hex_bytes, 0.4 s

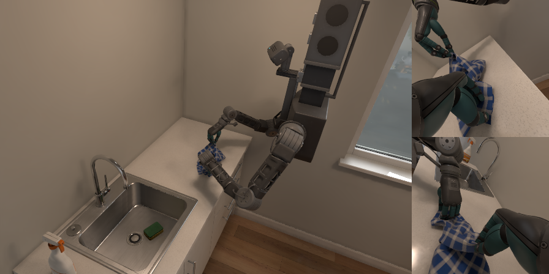R 118 1020 1478, -1 100 1, -90 0 -43, 0, tips 13 38 125, 18 51 126, 4 51 125, -12 47 122. L 100 1126 1310, 1 100 5, -20 5 -98, 26, tips 15 -27 124, 21 -67 125, 4 -68 125, -13 -68 121. Base. Camera 2060, 4 55 83, 100 -6 0

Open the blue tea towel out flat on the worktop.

800800800800800800FF38008008008008008008008008008008008008007FF828800800800BBE800800800800800800800800800800800800800800800
